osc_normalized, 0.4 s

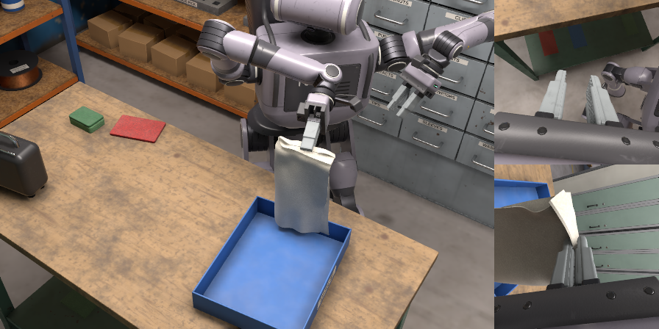R 533 -152 274, 85 -44 -30, 25 -19 95, 5. L 334 155 198, 22 -60 -77, -94 -34 -1, 29. Camera 1512 -472 1146, -73 13 -67, 17 99 1

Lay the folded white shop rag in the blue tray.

[0.107, -0.081, -0.050, 0.184, 0.258, 0.005, 0.92, 0.000, 0.000, 0.000, 0.000, 0.000, 0.000, 0.38]
